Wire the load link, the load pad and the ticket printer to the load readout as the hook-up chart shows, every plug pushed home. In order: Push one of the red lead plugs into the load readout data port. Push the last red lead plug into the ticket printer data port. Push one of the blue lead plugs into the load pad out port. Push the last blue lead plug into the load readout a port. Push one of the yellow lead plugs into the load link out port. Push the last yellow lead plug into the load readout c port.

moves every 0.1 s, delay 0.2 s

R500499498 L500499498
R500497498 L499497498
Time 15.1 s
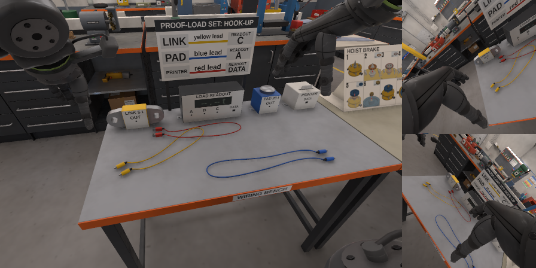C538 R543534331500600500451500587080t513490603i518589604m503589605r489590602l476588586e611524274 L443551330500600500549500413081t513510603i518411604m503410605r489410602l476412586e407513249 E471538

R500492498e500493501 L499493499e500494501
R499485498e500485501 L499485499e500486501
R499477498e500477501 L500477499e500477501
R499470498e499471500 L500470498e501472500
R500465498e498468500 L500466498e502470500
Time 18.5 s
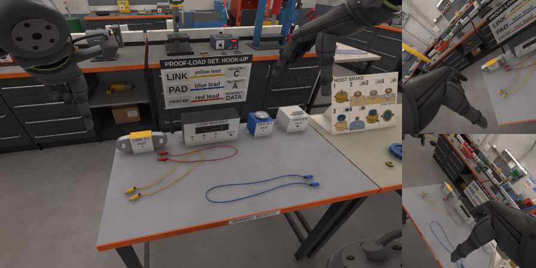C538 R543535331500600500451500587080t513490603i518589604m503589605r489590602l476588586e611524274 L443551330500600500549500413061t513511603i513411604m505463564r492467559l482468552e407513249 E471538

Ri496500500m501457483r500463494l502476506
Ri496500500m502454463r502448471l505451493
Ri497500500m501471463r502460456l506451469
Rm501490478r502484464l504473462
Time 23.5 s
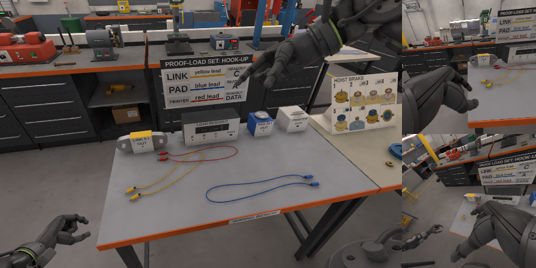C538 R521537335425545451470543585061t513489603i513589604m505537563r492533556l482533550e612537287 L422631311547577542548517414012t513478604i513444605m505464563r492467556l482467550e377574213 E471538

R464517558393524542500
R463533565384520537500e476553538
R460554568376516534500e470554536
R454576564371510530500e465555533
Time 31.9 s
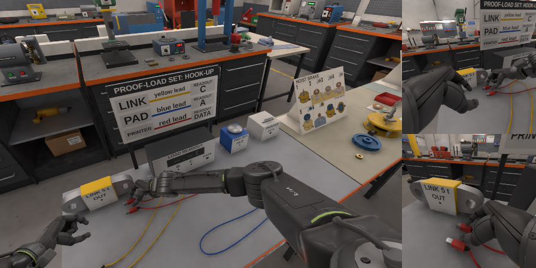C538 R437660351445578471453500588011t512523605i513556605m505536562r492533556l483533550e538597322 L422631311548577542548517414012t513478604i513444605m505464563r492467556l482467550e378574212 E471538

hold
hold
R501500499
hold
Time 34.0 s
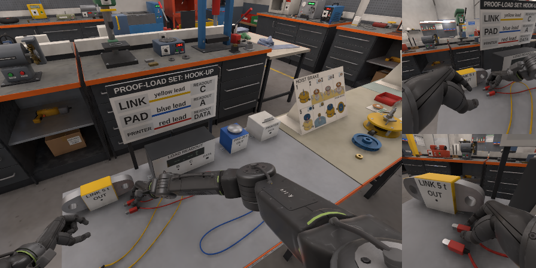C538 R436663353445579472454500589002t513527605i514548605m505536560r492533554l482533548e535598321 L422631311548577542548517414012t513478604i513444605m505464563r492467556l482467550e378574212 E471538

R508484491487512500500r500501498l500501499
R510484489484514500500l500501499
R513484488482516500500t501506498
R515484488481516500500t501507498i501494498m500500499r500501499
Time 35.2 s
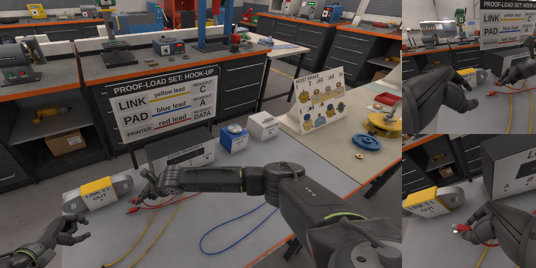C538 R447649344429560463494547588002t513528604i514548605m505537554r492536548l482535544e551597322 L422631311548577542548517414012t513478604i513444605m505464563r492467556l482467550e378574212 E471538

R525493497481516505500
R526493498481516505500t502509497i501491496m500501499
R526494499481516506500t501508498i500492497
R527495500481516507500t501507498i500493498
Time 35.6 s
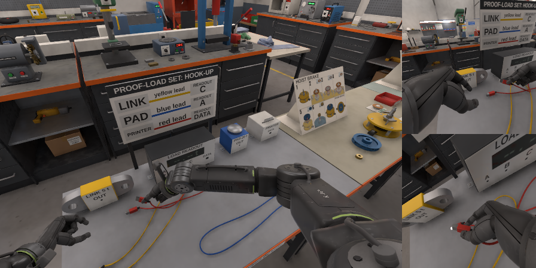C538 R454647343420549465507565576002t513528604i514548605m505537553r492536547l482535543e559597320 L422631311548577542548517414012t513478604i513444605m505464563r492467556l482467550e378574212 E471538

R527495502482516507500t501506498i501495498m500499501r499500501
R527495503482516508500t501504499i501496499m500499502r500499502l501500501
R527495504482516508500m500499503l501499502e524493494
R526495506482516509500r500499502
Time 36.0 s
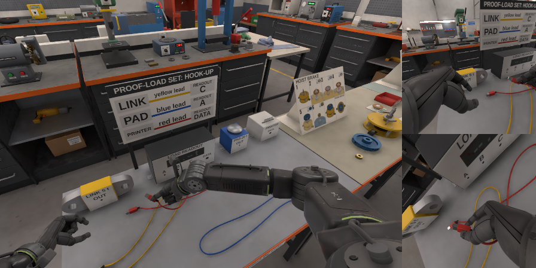C538 R462645344411537472514580559003t513528604i513548605m505538553r492536547l482535543e567597318 L422631311548577542548517414012t513478604i513444605m505464563r492467556l482467550e377574212 E471538

R526496507483516509500i500495498m500500502
R526496508483516509500
R525497509483516510500
R525497510483516510500
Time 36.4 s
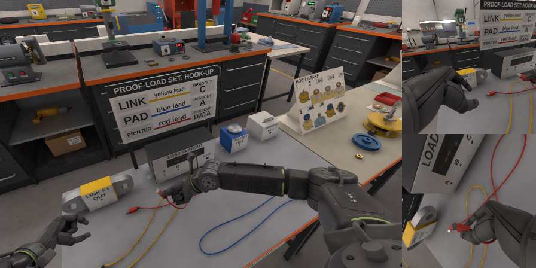C538 R469643346405525481516590541003t513527604i514548606m505537556r492535549l482534545e575595316 L422631311548577542548517414012t513478604i513444605m505464563r492467556l482467550e377574212 E471538

R523498510484516511500
R521498511485516511500
R518499511486515510500
R514500511488513509500
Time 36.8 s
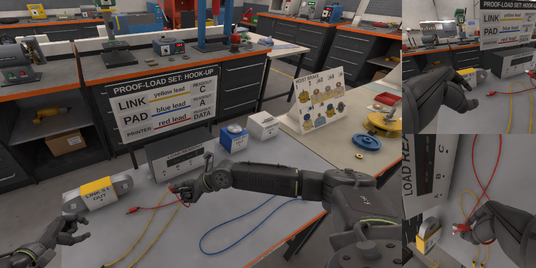C538 R477642350401511497510598518003t514527604i513548605m505537556r492535550l482534545e582593313 L422631311548577542548517414012t513478604i513444605m505464563r492467556l482467550e377574212 E471538

R508500511491510507500
R503499510494507505500
hold
R500499503
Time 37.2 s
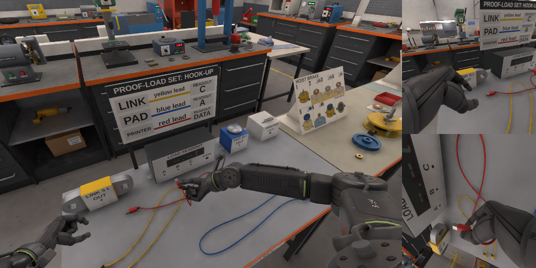C538 R482641354401501512502600503003t514527604i513548605m505537556r492535550l482534545e585593310 L422631311548577542548517414012t513478604i513444605m505464563r492467556l482467550e377574212 E471538

hold
hold
hold
B500497500
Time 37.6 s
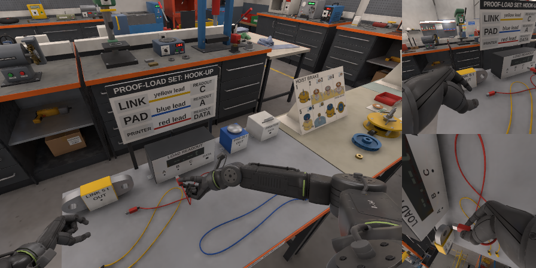C538 R482641356401499515499600500003t514527604i513548605m505537556r492535550l482534545e585594310 L422631311548577542548517414012t513478604i513444605m505464563r492467556l482467550e377574212 E471538

B500487500
B499472500
B499459500
B499449500
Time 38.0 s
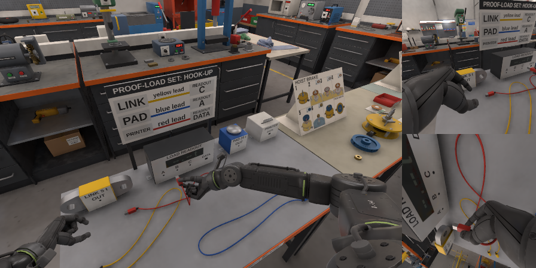C538 R483641357401500515500600500003t514527604i513548605m505537556r492535550l482534545e585594311 L423631311548577542548517414012t513478604i513444605m505464563r492467556l482467550e378574213 E471538

B499444500
R501500500 B499443500
B499447500
B499455501
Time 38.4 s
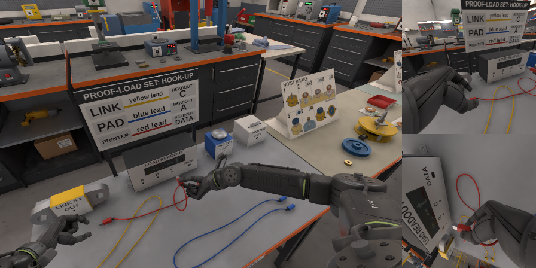C539 R482641356401499515499600500003t514527604i513548605m505537556r492535550l482534545e581594308 L422631311547577542548517414012t513478604i513444605m505464563r492467556l482467550e374574211 E471538

Rt499504499l500500501 B499466501
B499480500
hold
hold
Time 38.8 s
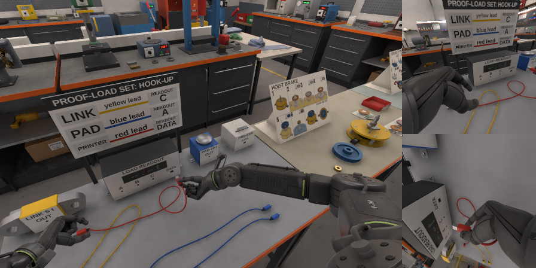C539 R481641356401499515499600500003t513527604i513548605m505537556r492535550l482534545e582594309 L421631310547577542548517414012t513478604i513444605m505464563r492467556l482467550e375574211 E471538

hold
hold
hold
hold
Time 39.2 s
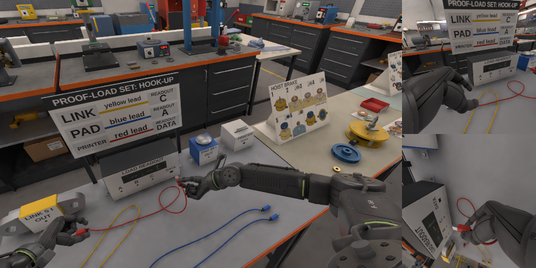C538 R482641356401499515500600500003t513527604i513548605m505537556r492535550l482534546e585594311 L422631311548577542548517414012t513478604i513444605m505464563r492467556l482467550e378574212 E471538

hold
hold
hold
R498506504
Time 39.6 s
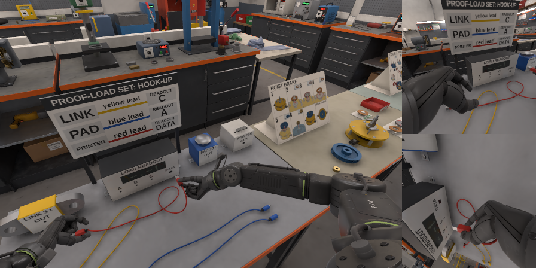C539 R482641356401499515499600500003t513527604i513548605m505537556r492535550l482534546e584594310 L422631311547577542548517414012t513478604i513444605m505464563r492467556l482467550e377574212 E471538

R496513510
R493523520
R489529527500501500500
R486530530t501505499
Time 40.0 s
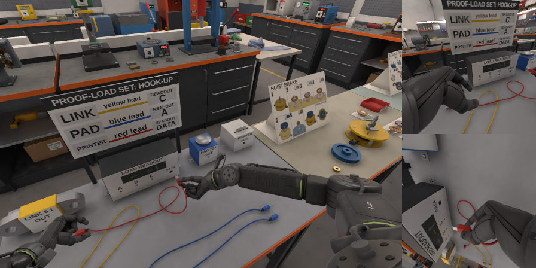C538 R481644358401499515499600500003t513527604i513548605m505537556r492535550l482534546e583595310 L422631311547577542548517414012t513478604i513444605m505464563r492467556l482467550e377574212 E471538

R485527529t501506498i501494498
R487520524500501499500t501508498i501493498m500500499r500500499l500500499
R490514518i501492498m500500498r500501498l500501498
R495507511t501509497i502491497
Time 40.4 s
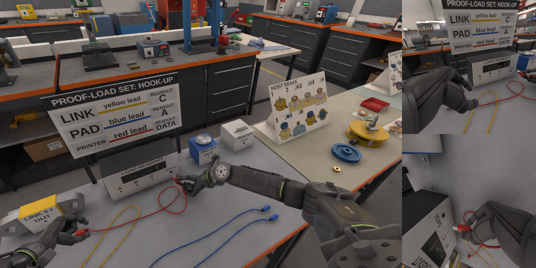C539 R478652366401499515499600500003t513527604i513548605m505537556r492535550l482534546e572603311 L422631311547577542548517414012t513478604i513444605m505464563r492467556l482467550e377574212 E471538

R498503505t501510497i502489496m500500498r500501498
Rt501508498i501491497m500501498l500500499
Rt500505499i500495498
R500500499500501500500t501504499i501496499m500500501r500500501l501500501
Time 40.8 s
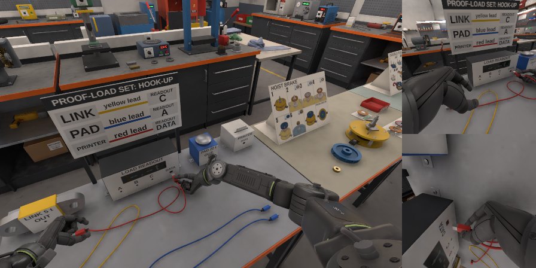C539 R475656371401500515500600500002t513528604i514548605m506537554r492536548l482535544e566605312 L422631311548577542548517414012t513478604i513444605m505464563r492467556l482467550e377574212 E471538

Rm500499502r500499502
Rm500499503l501499502
Rt500504499
hold
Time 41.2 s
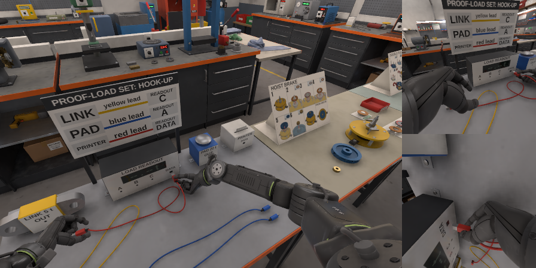C538 R475656372401500516500600500003t514527604i514549606m506537555r492535549l482535544e566605312 L422631311548577542548517414012t513478604i513444605m505464563r492467556l482467550e377574212 E471538

hold
R499499502498500499500t500506499i500494498
R498499505496500497500t500507498i500493497
R497499507m500500499
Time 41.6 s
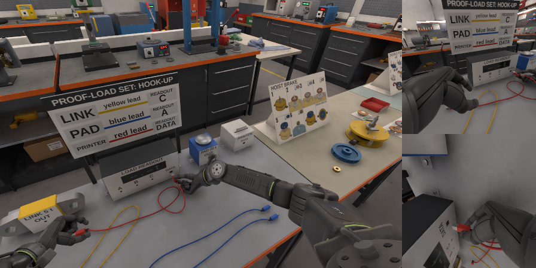C538 R475656371401500516500600500003t513527604i514548606m506537556r492535549l482534545e566605312 L422631311548577542548517414012t513478604i513444605m505464563r492467556l482467550e377574212 E471538

R496499507i501493498l500501499
R496499507
R496499506
R497499505
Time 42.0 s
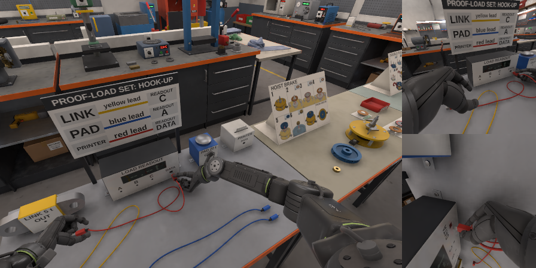C539 R474656374401503516502600496002t513528604i513548605m506537556r492535549l482534545e563605314 L422631311548577542548517414012t513478604i513444605m505464563r492467556l482467550e377574212 E471538

R498499503
R499499502500500500500
hold
Ri501492497
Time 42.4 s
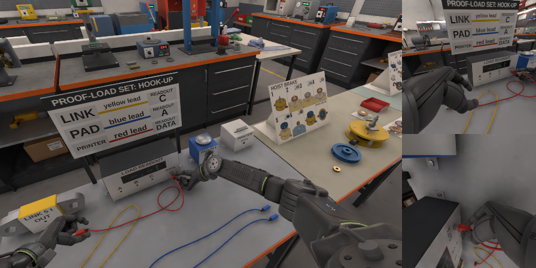C538 R473656376401503516502600496002t513528604i513548606m506537555r492535549l482535544e560605315 L422631311548577542548517414012t513478604i513444605m505464563r492467556l482467550e377574212 E471538

Rt502508498i502490497m500500499r500501499
Rt502510497i502489496m500501498r500501498l500500499
Rt502512497i502488496
Rt503518494i503481492
R500499500499500500500t504524490i505476488
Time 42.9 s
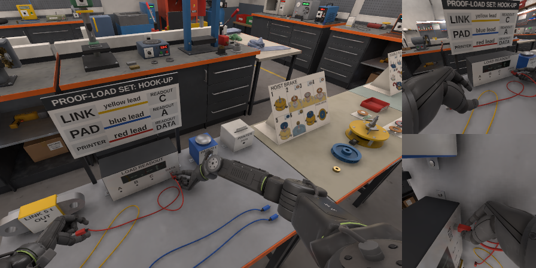C538 R473656376401503516502600496002t513528604i514548606m506538554r492536548l482535544e560605315 L422631311548577542548517414012t513478604i513444605m505464563r492467556l482467550e377574212 E471538

Ri505475487
R500498501498500499500t503524489i504474487m500500499
R499498501t504524489l500501499
R499498502498500499500
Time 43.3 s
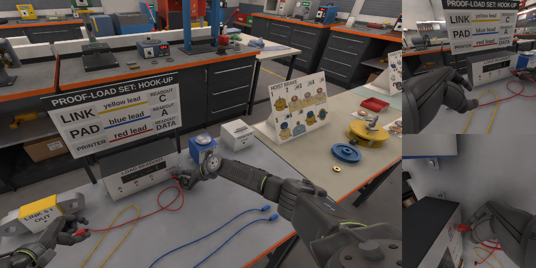C538 R473656376401503516502600495001t513529604i513547606m506538553r492536548l482535543e560605315 L422631311548577542548517414012t513478604i513444605m505464563r492467556l482467550e377574212 E471538

hold
hold
hold
hold
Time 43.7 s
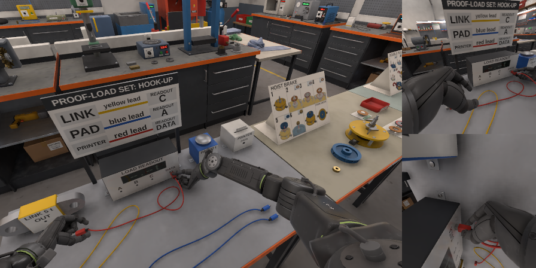C538 R473656377401505516504600493001t512530604i514548606m506538553r492536547l482535543e559604316 L422631311547577542548517414012t513478604i513444605m505464563r492467556l482467550e377574212 E471538

hold
R499498500
hold
R498499500
R498499500499500499500
R497499501
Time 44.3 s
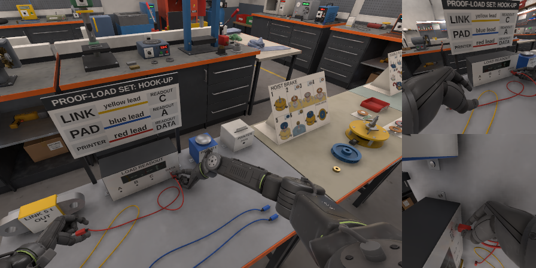C538 R473656377401505516504600493001t513530604i514548606m506538553r492536547l482536543e559604316 L422631311548577542548517414012t513478604i513444605m505464563r492467556l482467550e377574212 E471538

R497498503
R497498504499500500500
R497498505
R496498506499500500500
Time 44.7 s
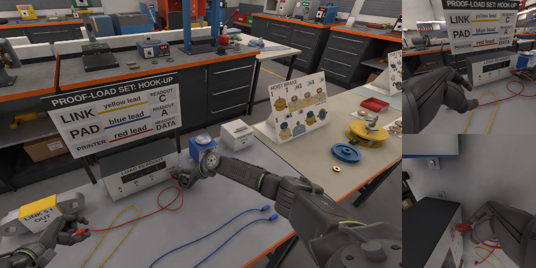C538 R472656377401506515505600492001t512530604i514548606m506538553r492536547l482536543e558604316 L422631311547577542548517414012t513478604i513444605m505464563r492467556l482467550e377574212 E471538

R496498506499501499500t506522490r500501499
R496498507
R495498506
R496498505499500500500
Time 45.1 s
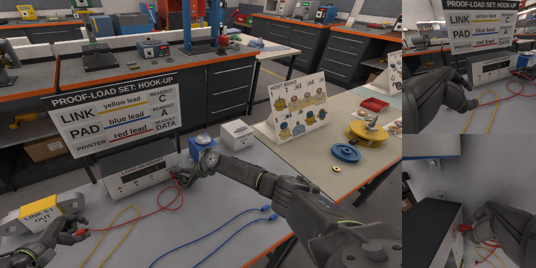C538 R471656378401506515505599491000t511530604i513548606m506538553r492536547l482536543e556603317 L422631311547577542548517414012t513478604i513444605m505464563r492467556l482467550e377574213 E471538

hold
R497498504500500500500
hold
Rt508522491
